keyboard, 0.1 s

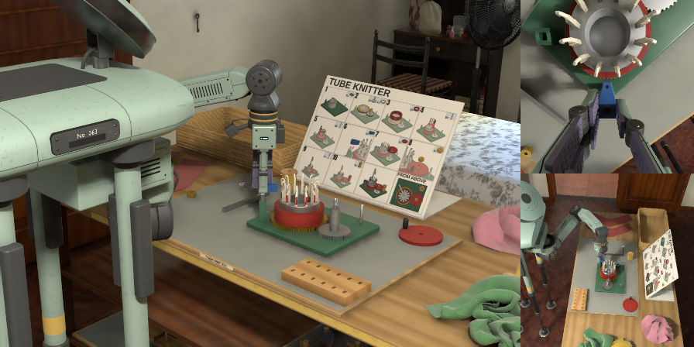R 14 641 1683, 0 100 0, 4 0 -100, 19. Base. Camera 763, 0 34 94, 100 -1 0

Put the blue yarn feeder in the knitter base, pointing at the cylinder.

> f3 x19
